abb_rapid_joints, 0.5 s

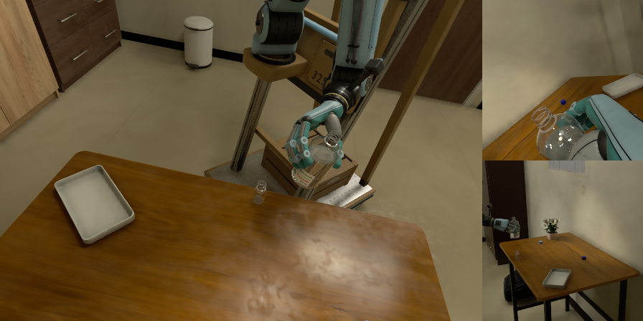R joints -69 27 11 140 60 -70 50, 500 411 196, 42 78 -47, 90 -40 15, 48, tips 15 14 124, 21 76 125, 4 78 125, -13 81 122, -28 77 109. Torso joints 524. Camera 880 635 576, -45 -55 -71, -83 55 10
MoveAbsJ [-69.4,26.5,10.8,139.5,60.1,-69.7,49.9], vmax, fine, tool0;
g_MoveTo 48.3;
Set_thumb [15.0,13.8,124.2];
Set_index [20.5,75.9,125.3];
Set_middle [3.8,78.3,125.0];
Set_ring [-12.6,80.7,121.6];
Set_little [-27.8,76.8,109.1];
Set_torso [523.9];

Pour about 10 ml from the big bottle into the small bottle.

MoveAbsJ [-71.7,26.3,7.9,138.4,76.0,-71.9,36.0], vmax, fine, tool0;
g_MoveTo 33.6;
Set_thumb [15.3,43.2,117.7];
Set_index [20.2,60.2,122.4];
Set_middle [3.8,68.5,123.1];
Set_ring [-12.6,77.6,121.2];
Set_little [-26.8,74.6,109.1];
